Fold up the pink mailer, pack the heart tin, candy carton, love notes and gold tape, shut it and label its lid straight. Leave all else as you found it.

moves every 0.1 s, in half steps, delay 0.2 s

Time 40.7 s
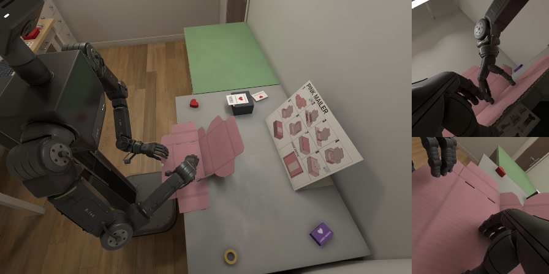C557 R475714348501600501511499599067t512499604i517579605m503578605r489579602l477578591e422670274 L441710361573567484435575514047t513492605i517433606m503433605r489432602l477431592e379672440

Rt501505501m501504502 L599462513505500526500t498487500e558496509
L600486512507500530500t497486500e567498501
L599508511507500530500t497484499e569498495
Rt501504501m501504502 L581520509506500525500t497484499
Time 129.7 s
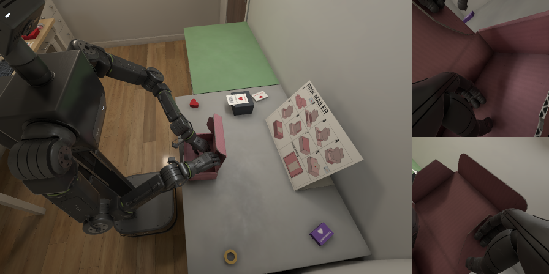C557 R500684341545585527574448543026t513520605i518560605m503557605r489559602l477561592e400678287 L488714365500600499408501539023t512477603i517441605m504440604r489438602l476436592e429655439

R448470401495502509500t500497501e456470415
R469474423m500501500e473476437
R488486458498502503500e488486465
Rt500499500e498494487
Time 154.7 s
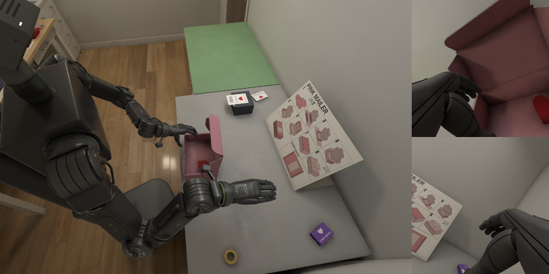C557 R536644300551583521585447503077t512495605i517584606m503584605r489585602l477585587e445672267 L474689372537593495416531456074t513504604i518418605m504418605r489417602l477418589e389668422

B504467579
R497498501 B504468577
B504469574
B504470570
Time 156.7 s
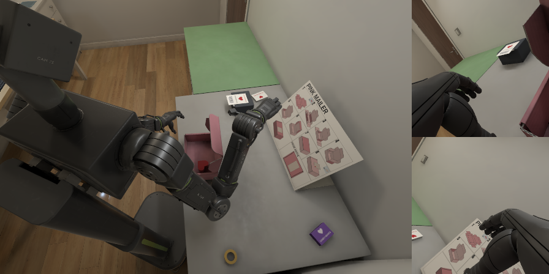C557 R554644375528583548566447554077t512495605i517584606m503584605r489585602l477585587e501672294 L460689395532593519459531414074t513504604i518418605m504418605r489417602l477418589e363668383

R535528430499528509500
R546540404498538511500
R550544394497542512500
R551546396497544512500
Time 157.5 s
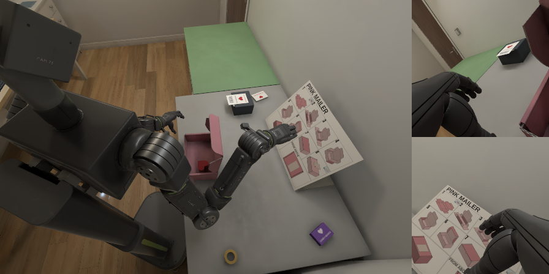C557 R567655351534587536585455528077t512495605i517584606m503584605r489585602l477585587e492675288 L460689395532593518459531414074t513504604i518418605m504418605r489417602l477418589e363668383

R557548399497544512500
R554548399497546512500
R552548398497546512500
R553548397497546512500
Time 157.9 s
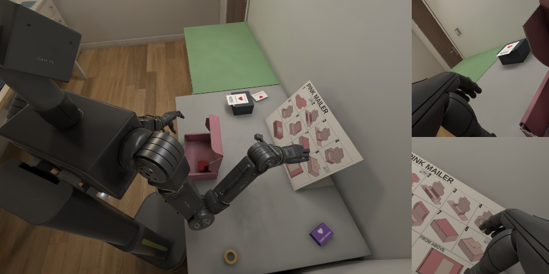C557 R577663334535590527592462506077t512495605i517584606m503584605r489585602l477585587e488676287 L460689395532593518459531414074t513504604i518418605m504418605r489417602l477418589e363668383

R555548398497544512500
R555546398497544512500e523494505
R553546397497544512500
R550550394497546512500
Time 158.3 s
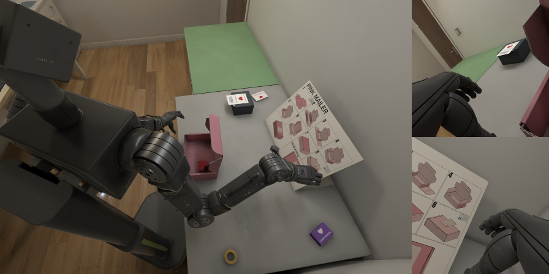C557 R587672317533593517594470482077t512495605i517584606m503584605r489585602l477585587e489676289 L460689395532593518459531414074t513504604i518418605m504418605r489417602l477418589e363668383

R549552396497546512500
R550550397497544512500
R554548399497544512500
R554544399497544512500
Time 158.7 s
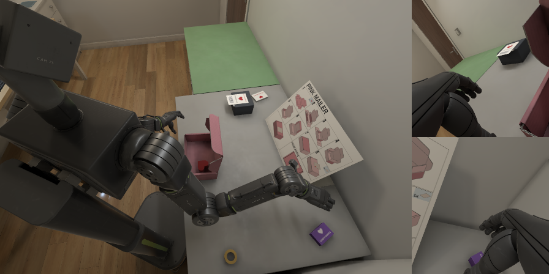C557 R596681299529595508588477459077t512495605i517584606m503584605r489585602l477585587e493675290 L460689395532593519459531414074t513504604i518418605m504418605r489417602l477418589e363668383

R552544398497544512500
R552544398497544512500
R553542404496542511500e573456495
R539528432498530508500
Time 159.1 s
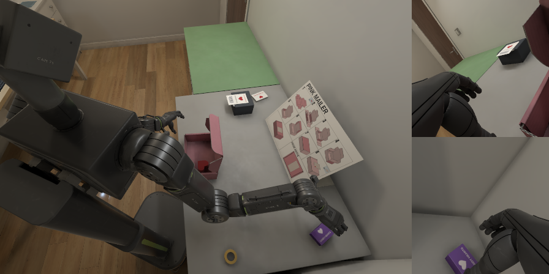C557 R605689282522598501577483438077t512494605i517584606m503584605r489585602l477585587e502671291 L460689395532593519459531414074t513504604i518418605m504418605r489417602l477418589e363668383

hold
hold
R498498496498502499500
hold
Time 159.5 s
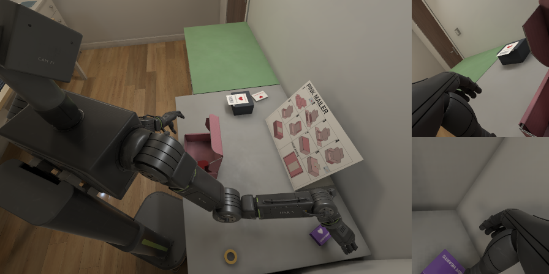C557 R611694271517598497567486427077t512494605i517584606m503584605r489585602l477585587e512665290 L461689395532593519459531414074t513504604i518418605m504418605r489417602l477418589e363668383

hold
R494530506502500513500
R490560513504500524500
R488578516507500527500
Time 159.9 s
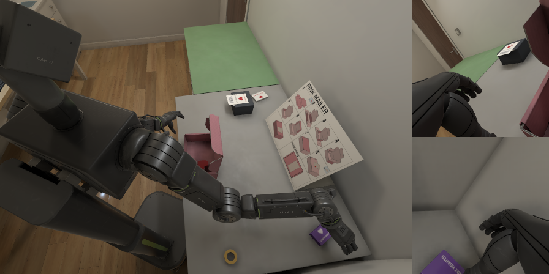C557 R611694271517598496567485427077t512494605i517584606m503584605r489585602l477585587e512665290 L460689395532593518459531414074t513504604i518418605m504418605r489417602l477418589e363668383

R487580513506500525500
R489570510
R491558506502500508500
R493536503
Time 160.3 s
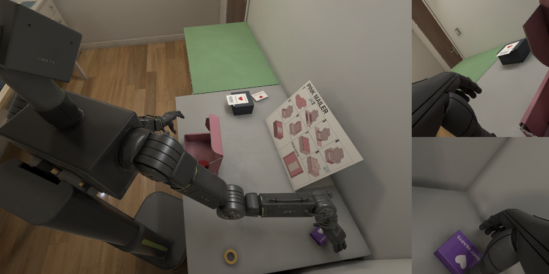C557 R609708274502600499568498427077t512494605i517584606m503584605r489585602l477585587e515663292 L460689395532593518459531414074t513504604i518418605m504418605r489417602l477418589e363668383

R496516500
hold
Rt500502500i500498500m500498500r500498500l500499500
Rt500504500i500496500m500496500r500496500l500495502
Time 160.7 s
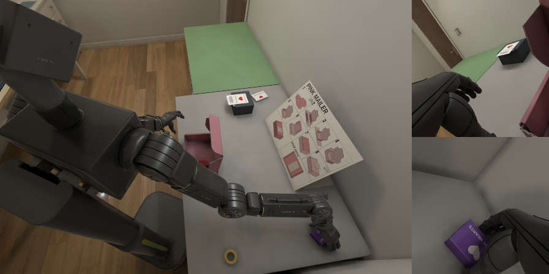C557 R608714275500600499568500427077t512494605i517584606m503584605r489585602l477585587e516663293 L460689395532593519459531414074t513504604i518418605m504418605r489417602l477418589e363668383

Ri500496500m500496500l500494503
R497496498t500503500i500496500m500495500r500496500
Rt500503500i500497500m500495500r500496500
Rt500503500i500497500r500496500
R498498499t500503500i500499500m500499500
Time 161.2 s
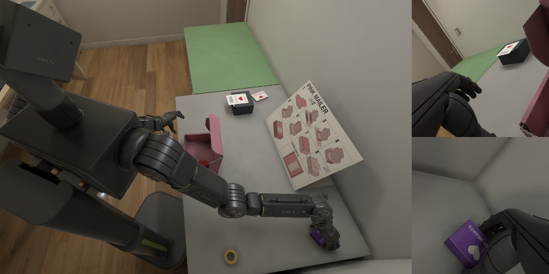C557 R608714274500600499568500427067t512499605i517579606m503579605r489580602l477579590e516663293 L460689395532593519459531414074t513504604i518418605m504418605r489417602l477418589e363668383

Rt500512500i500494500m500497499
Rt500500499i501500500m500499500
Rt500509500i500495500m500497500
Rt500499500i500499500r500498500l500498501
Rt500504500i500497500m500495500r500496500l500495501
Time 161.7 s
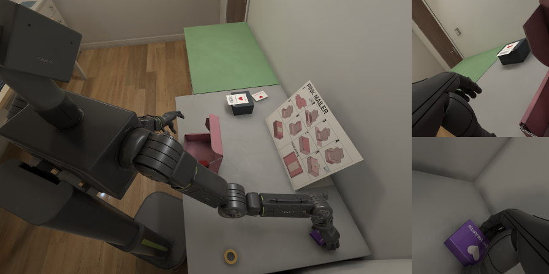C557 R608714274500600499568500427054t513507605i517574606m503575605r489577602l477578590e516663293 L460689395532593519459531414074t513504604i518418605m504418605r489417602l477418589e363668383

R499496497i500497500m500495500r500496500
Rm500495500r500496500l500494500
Rt500499500i500501500m500499500r500495500
R498498499t501511499i500496500m500498500r500494500l500496500
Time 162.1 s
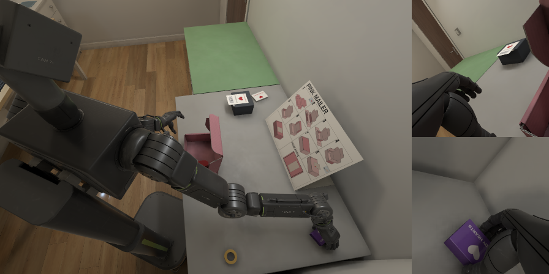C557 R608714274500600499568500427050t513509605i518572606m503571605r490574602l477574592e516663293 L460689395532593519459531414074t513504604i518418605m504418605r489417602l477418589e363668383

Rt502523496i500490499m500496499
Rt502530493i500484498m500492498
Rt502527493m500491498r500495499
R496494500t501528492i500481497m500488498l500496500
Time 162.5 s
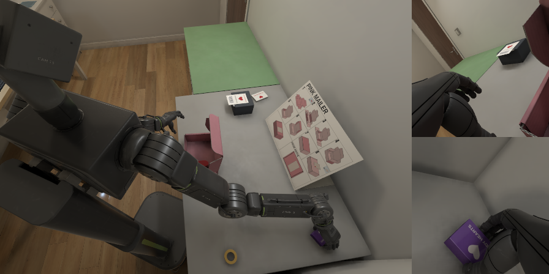C557 R609714274500600499568500427045t513513604i518571606m503570605r490568602l477569592e516662293 L460689395532593519459531414074t513504604i518418605m504418605r489417602l477418589e363668383

R496474500
R496446500
R497436498t501529492
R497454498
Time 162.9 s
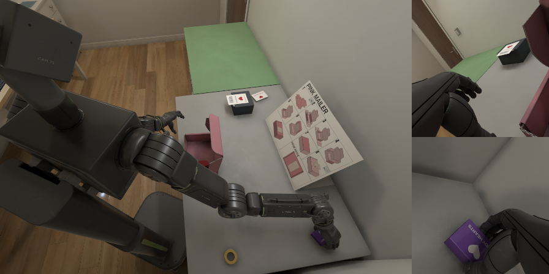C557 R608712274500600499568500427044t513512604i518570605m503568605r489567602l477565592e516663293 L460689395532593519459531414074t513504604i518418605m504418605r489417602l477418589e363668383

hold
R498492499
hold
hold
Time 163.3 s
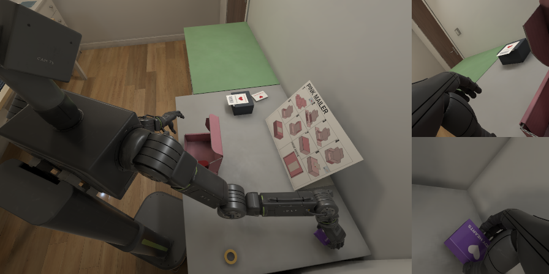C557 R608705274500600499568500427044t513512604i518570605m503568605r489567602l477565592e516663293 L460689395532593519459531414074t513504604i518418605m504418605r489417602l477418589e363668383

hold
hold
R497496501
hold
R496496500
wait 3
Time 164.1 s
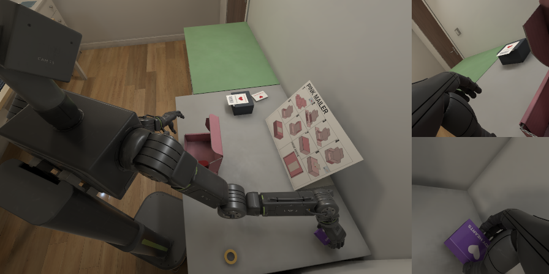C557 R608705274500600499568500427044t513512604i518570605m503568605r489567602l477565592e516663293 L460689395532593519459531414074t513504604i518418605m504418605r489417602l477418589e363668383

R510454515498494487500 L453498516504504505500e454502486
R520412533494488475500 L409498531508508510500e408496475
R524378545493482465500 L378494543512510514500e378476482
R521370550492482463500 L370490545514510515500e374454499
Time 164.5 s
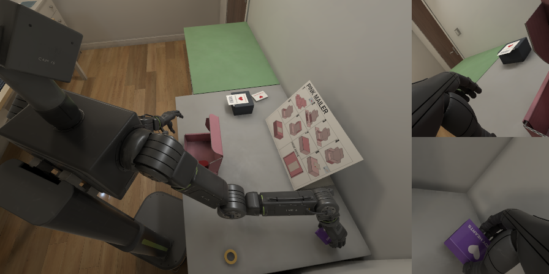C557 R610701276503600499569497428044t513512604i518570605m503568605r489567602l477565592e515663293 L457689396531593519458531415074t513504604i518418605m504418605r489417602l477418589e361668383

R518372555492480463500 L373488545514510515500e376434512
R514378558492480463500 L376488542514510515500e380420514
R508380561494480464500 L378488543514510515500e384408510
R498380564494478464500 L378488543513510517500e387396504
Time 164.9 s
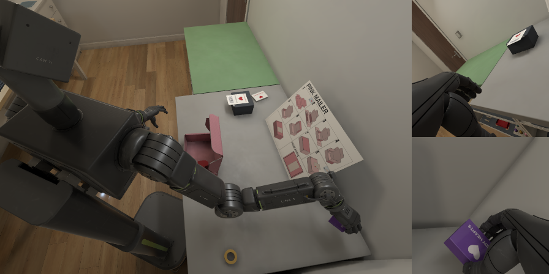C557 R614680284524597495574478436044t513512604i518570605m503568605r489567602l477565592e514665294 L435687404525594524450534420074t513504604i518418605m504418605r489417602l477418589e340662381

R489382568494476464500 L376490547513510517500
R484388572493476465500 L373492547511510516500
R476396579495474466500e491506499 L371494551512510514500
R468402584496474467500e489508498 L376494547512510514500
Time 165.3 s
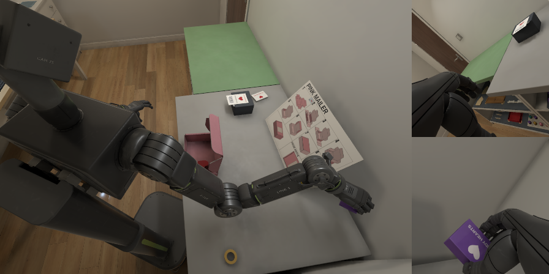C557 R615660295545589496575460447044t513512604i518570605m503568605r489567602l477565592e512666294 L415685412517594531442535426074t513504604i518418605m504418605r489417602l477418589e320645382

R457410591495472469500 L413494532509508512500
R449418596497472470500 L453496516
R439424597496470472500
R430428596498468473500
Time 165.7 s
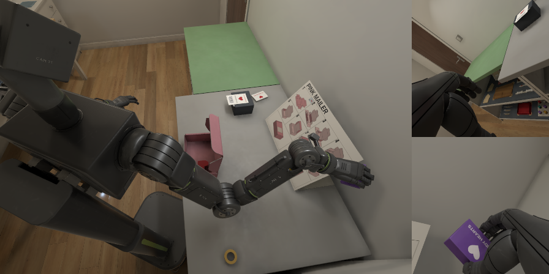C557 R610643310561579501573445460044t513512604i518570605m503568605r489567602l477565592e511667295 L397685419512593535435534432074t513504604i518418605m504418605r489417602l477418589e307625379

R423436593497468475500t500530492i499483498m501490498r501496500e480512498
R420446594497466477500e481510496
R415458598495464481500e480510498
R413472602495464485500e478512501
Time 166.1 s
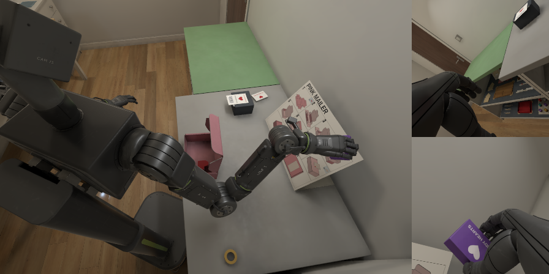C557 R598631327571569511569433474044t512512604i518570605m503568605r490567602l477565592e507669296 L396685420511593536435534432074t513504604i518418605m504418605r489417602l477418589e306623379

R411492601495464490500e475512499
R413510597494464494500
R420536590490464501500
R431556580487468506500
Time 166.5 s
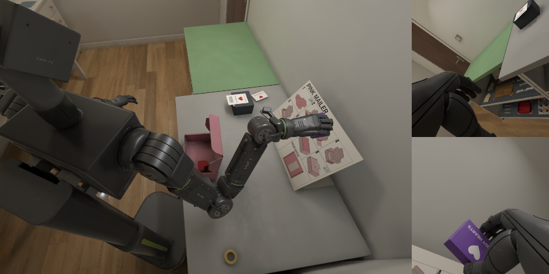C557 R584627344574564524567426490044t512512604i517569605m504568605r490567602l477565592e504671296 L396685420511593536435534432074t513504604i518418605m504418605r489417602l477418589e306623379

R454550554490478508500
R476530528
R492512509498494503500
hold
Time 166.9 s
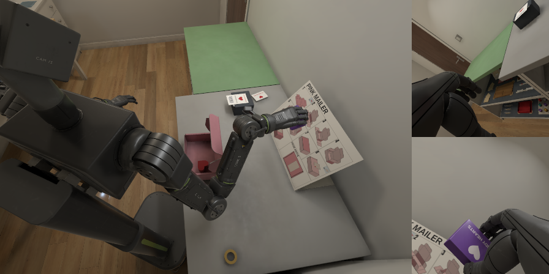C557 R573634357568567531569428505044t512512604i517569605m504568605r490567602l477565592e498673295 L396685420511593536435534432074t513504604i518418605m504418605r489417602l477418589e306623379

Rt503530492r500496499
hold
hold
hold
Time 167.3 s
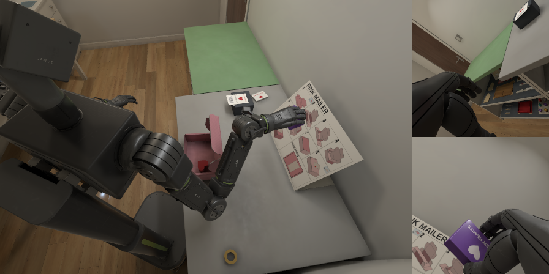C557 R573635358566568532570428507044t512512604i517569605m504568605r490567602l477565592e498674295 L396685420511593536435534432074t513504604i518418605m504418605r489417602l477418589e306623379

R502500497
hold
hold
hold
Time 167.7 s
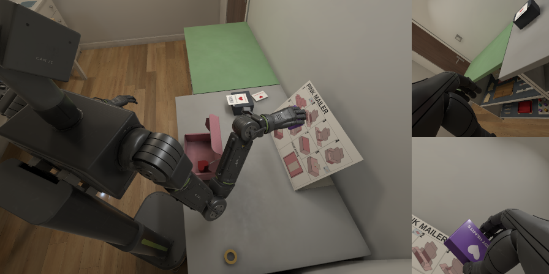C557 R573635358566568532570429507044t513512604i517569605m504568605r490566602l477565592e498674295 L396685420511593536435534432074t513504604i518418605m504418605r489417602l477418589e306623379

hold
B500502496
B501506488
B502510480
B502514472
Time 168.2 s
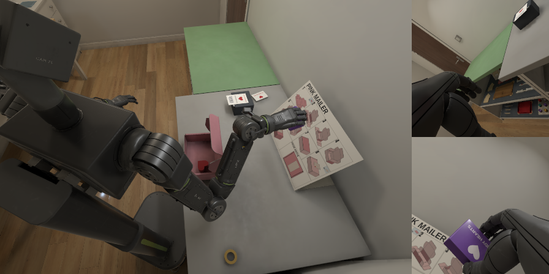C557 R573635356567568531570429506044t513512604i517569605m504568605r490566602l477565592e498674294 L396684420511593535434534433074t513504604i518418605m504418605r489417602l477418589e306623379

B503519465
B504522457
B505525450
B506529444
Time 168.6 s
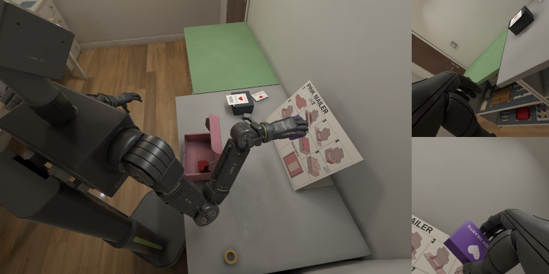C557 R571635345569568525570429500044t513512604i517569605m504568605r490566602l477565592e491674291 L401684425515593534428534439074t513504604i518418605m504418605r489417602l477418589e307623391

L498500499 B506532438
B507534433
B507536429
B508538425
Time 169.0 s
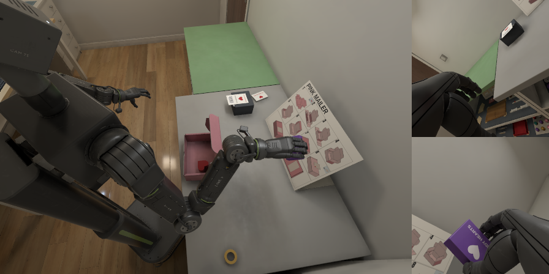C557 R565635324573568512569429487044t513512604i517569605m504568605r490566602l477565592e477674285 L412685433521593531418534453074t513504604i518418605m504418605r489417602l477418589e313623415

B509540422
B509541420
B509541419
B509541419
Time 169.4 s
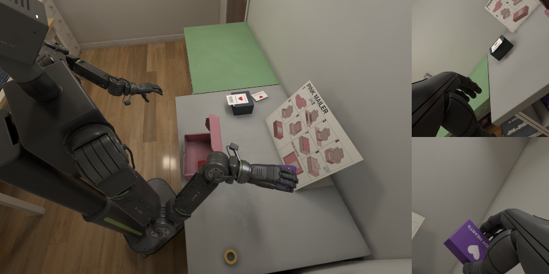C557 R550635298573568495564429471044t513512604i517569605m504568605r490566602l477565592e457674281 L427685440527593525410534473074t513504604i518418605m504418605r489417602l477418589e327623445

B509540419
B508540420
B508539423
B508538427
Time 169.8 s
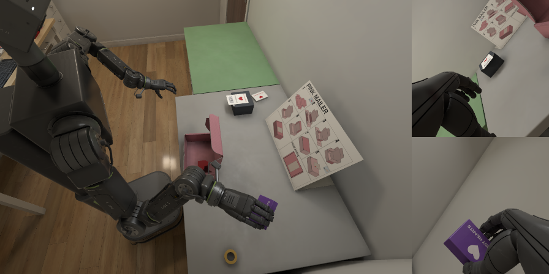C557 R529635276570568477555428457044t513512604i517569605m504568605r490566602l477565592e434674282 L445685444533593518406534497074t513504604i518418605m504418605r489417602l477418589e349623474

B507536430
B507533434
B506530440
B505527446
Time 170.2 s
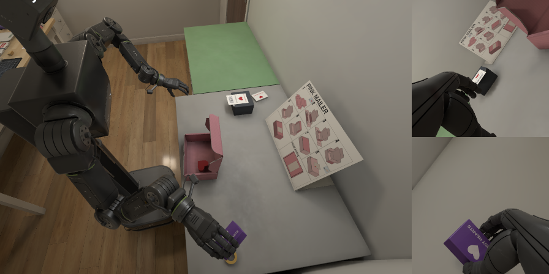C557 R506635261563568462544428446044t513512604i517569605m504568605r490566602l477565592e415674288 L462685444536593510408534518074t513504604i518418605m504418605r489417602l477418589e375623494

B505524452
B504521459
B503517467
B502513475
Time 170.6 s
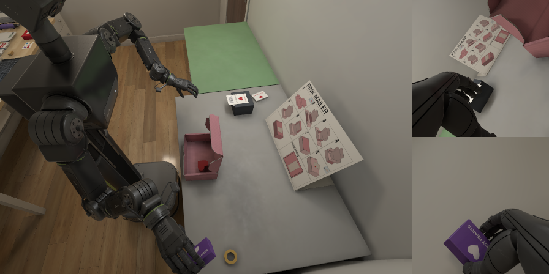C557 R488635253556568452534428439044t513512604i517569605m504568605r490566602l477565592e401674295 L473685441537593504412534532074t513504604i518418605m504418605r489417602l477418589e398623505

B501509483
B501505491
hold
hold
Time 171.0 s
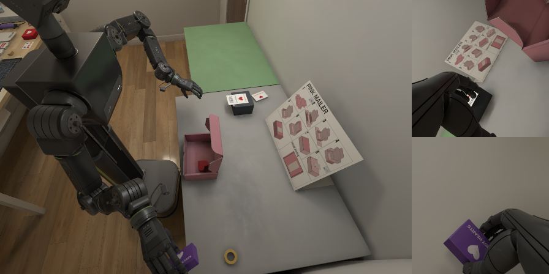C557 R480635251553568448530428437044t513512604i517569605m504568605r490566602l477565592e395674300 L478685439537593501414534538074t513504604i518418605m504418605r489417602l477418589e409623509

hold
hold
hold
hold
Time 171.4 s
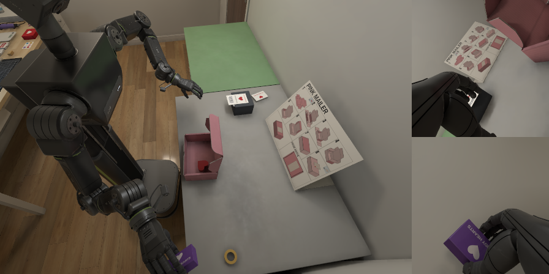C557 R480635251552568448530429437044t513512604i517569605m504568605r490566602l477565592e395674300 L478685439537593502414534538074t513504604i518418605m504418605r489417602l477418589e410623509

Re478484466
Re459464433
Re445446409
Re445434401
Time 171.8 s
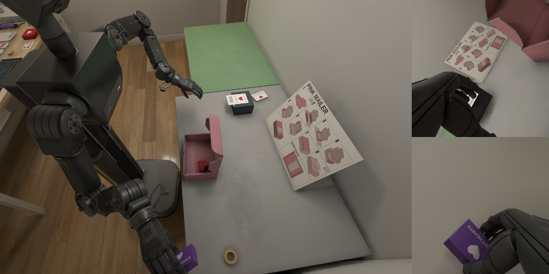C557 R480635251552568448530428437044t513512604i517569605m504568605r490566602l477565592e394673299 L478685439537593501414534538074t513504604i518418605m504418605r489417602l477418589e410623509

Re451422400
Re457418409
Re474436435
hold
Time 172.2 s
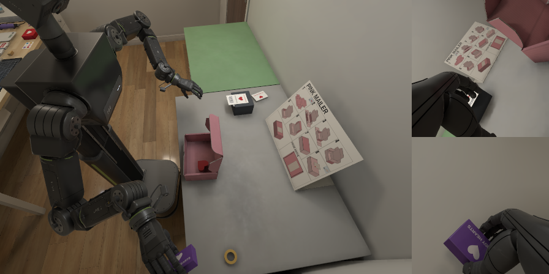C557 R480635251552567448530428437044t513512604i517569605m504568605r490566602l477565592e385663283 L478685439537593502414534538074t513504604i518418605m504418605r489417602l477418589e409623509

Rt501530492m500489497
hold
hold
R493522538497490498500
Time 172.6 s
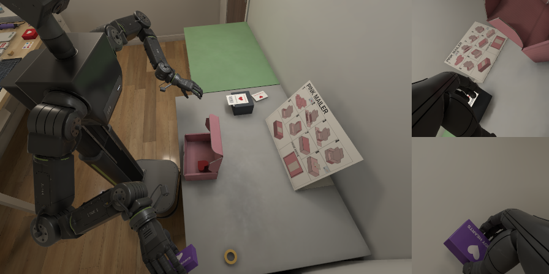C557 R480635251552568448530428437044t513512604i517569605m503568605r490566602l477565592e382655275 L478685439537593502414534538074t513504604i518418605m504418605r489417602l477418589e410623509

R492544575493480496500e459522534
R490562602490474494500e444528546
R491566611490470494500e444528550
R490566613490470494500e443526552
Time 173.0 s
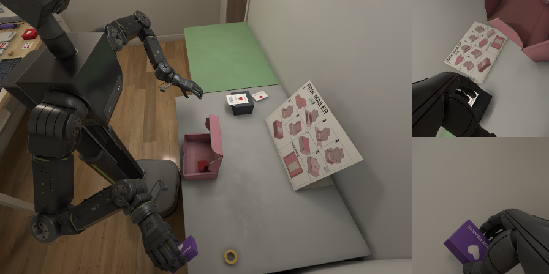C557 R480640258557566450533427441044t513512604i517569605m503568605r490566602l477565592e379657277 L478685439537593502414534538074t513504604i518418605m504418605r489417602l477418589e410623509

R488564612490468494500e446520551
R488564612491468495500e449516549
R490566613494468499500e458514547
R490566613498468503500e466512540
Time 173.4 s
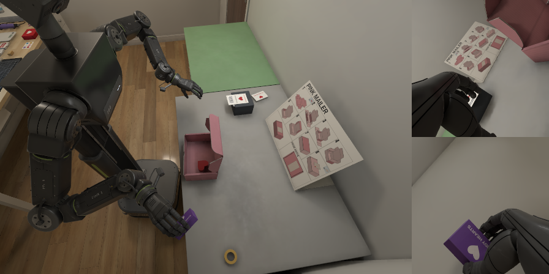C557 R478650277567560456539422452044t513512604i517569605m503568605r490566602l477565592e370661286 L478685439537593502414534538074t513504604i518418605m504418605r489417602l477418589e410623509

R489564615501468505500e472508535
R487562614504470509500e477506530
R486562616506470513500e482506526
R485562617508470514500e487506525
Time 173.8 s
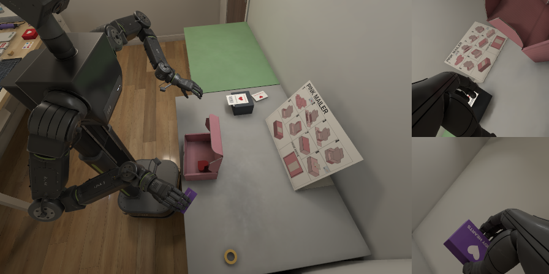C557 R477661296572561468548422461044t513512604i517569605m503568605r490566602l477565592e363664293 L478685439537593502414534538074t513504604i518418605m504418605r489417602l477418589e410623509

R483564618508468514500e491508523
R484562616509470517500e498510520
R486562616507470519500e506512518
R494556611507470523500e524518514
